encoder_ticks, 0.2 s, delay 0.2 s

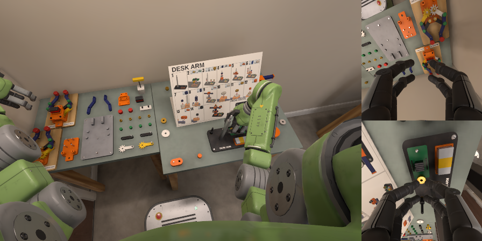R joints 28 -25 65 61 144 135 -68, 418 -308 66, 3 25 -97, -99 12 0, 9, tips 18 -11 147, 18 14 148, -18 11 146, -18 -11 147. L joints 33 29 59 24 138 134 -11, 578 485 254, 16 -6 -99, 34 94 0, 30, tips 18 23 147, 18 -23 146, -18 -22 146, -18 23 147. Torso joints 756. Base. Camera 99 -12 785, 48 -9 -87, -19 -98 0
2367,1764,2788,2747,3686,3585,1276,9,18,-11,147,18,14,148,-18,11,146,-18,-11,147,2429,2373,2720,2323,3621,3574,1927,30,18,23,147,18,-23,146,-18,-22,146,-18,23,147,756,0,0,2048

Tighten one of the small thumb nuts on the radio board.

2321,1793,2912,2526,3556,3641,713,7,18,-12,147,18,11,147,-18,11,147,-18,-11,147,2429,2372,2721,2324,3621,3574,1926,31,18,23,147,18,-24,147,-18,-22,146,-18,22,146,756,0,0,2048
